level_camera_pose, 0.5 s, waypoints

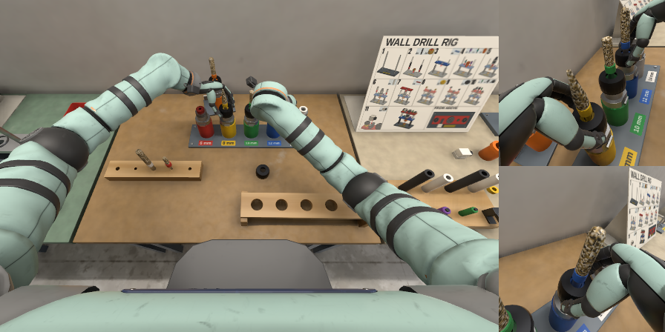R 91 471 466, -20 88 43, 90 0 43, 41, tips 11 11 104, 20 65 105, 5 65 105. L -76 471 471, 38 88 -28, -59 0 -81, 42, tips 16 -11 105, 20 -65 106, 5 -65 105. Base. Head 0 56. Camera 1395, 0 87 48, 100 0 0
R523618367480588543590500543041t500500500i500500500m500500500 L481618368538588472441500419042t500500500i500500500m500500500 B500500500 E500500

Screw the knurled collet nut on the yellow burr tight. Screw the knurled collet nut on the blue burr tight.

R523618367455589512526500597053t501496500i500507500m500508500 L481618367545589511525499403053t498504500i500492500m500494500
